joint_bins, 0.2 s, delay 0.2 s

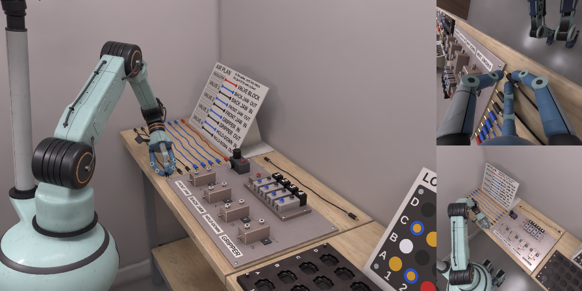R joints -39 48 89 -29 84 -15, 348 174 10, -23 -73 -64, 20 61 -77, 16, tips 0 -20 147, 12 6 148, -13 6 149. Torso joints 255. Camera -279 -1015 755, 53 73 -44, 81 -59 -2

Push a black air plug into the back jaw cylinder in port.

128 112 142 128 118 123 1 128 128 128 128 128 128 128 128 128 128
